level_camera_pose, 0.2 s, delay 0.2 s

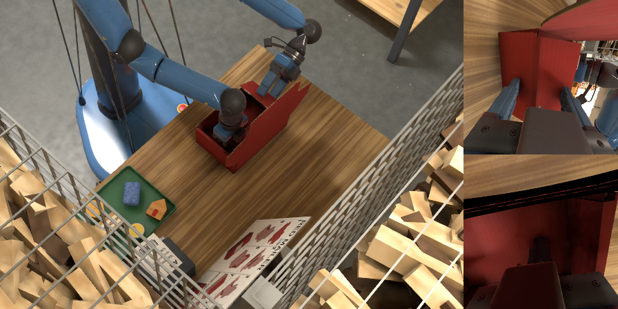R 59 1709 978, 0 100 -1, -68 0 -73, 0. L 167 1638 1110, -54 49 -69, -42 -86 -29, 72. Base. Camera 2503, 3 87 48, 100 -4 0
R515927495500600499432500427000 L542909527446549431458414471072 B500500500

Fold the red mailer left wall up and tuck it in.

R514930495500600500432500427000 L541911527455559433448422465066
